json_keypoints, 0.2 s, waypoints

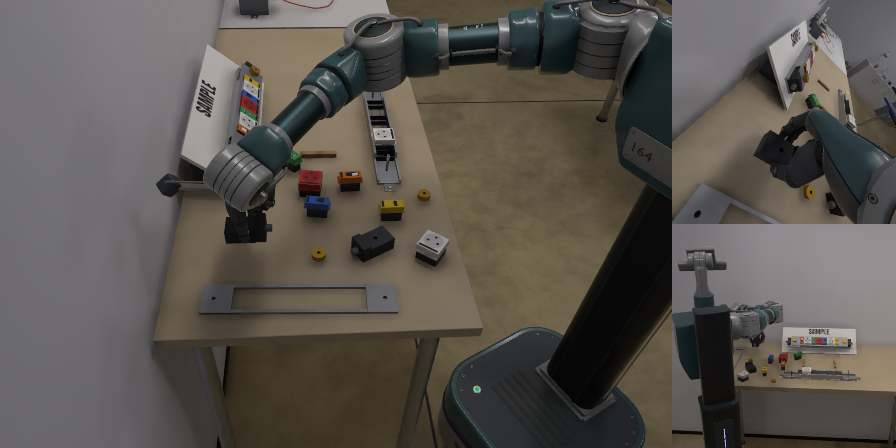R 585 -361 73, 0 0 -100, -44 -90 0, 34, tips 15 23 124, 24 71 125, 6 71 125, -10 40 58, -21 40 53. Base. Camera 790 294 744, -36 -61 -70, -87 49 2
{"arm": {"points": [584.6, -361.1, 193.1, 596.7, -336.7, 73.2, 573.0, -385.0, 73.1], "thumb": [15.1, 22.6, 124.1], "index": [23.7, 71.5, 125.2], "middle": [6.1, 71.5, 124.8], "ring": [-9.6, 40.3, 58.2], "little": [-21.3, 40.4, 52.8]}, "base": [0.0, 0.0, 0.000]}

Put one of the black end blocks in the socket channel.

{"arm": {"points": [551.8, -370.2, 206.2, 563.2, -353.9, 86.3, 540.6, -386.0, 86.2], "thumb": [17.1, 52.6, 114.1], "index": [21.7, 55.5, 121.2], "middle": [5.8, 56.4, 119.8], "ring": [-9.6, 41.0, 56.7], "little": [-21.2, 41.0, 52.1]}, "base": [0.1, 0.0, 0.000]}
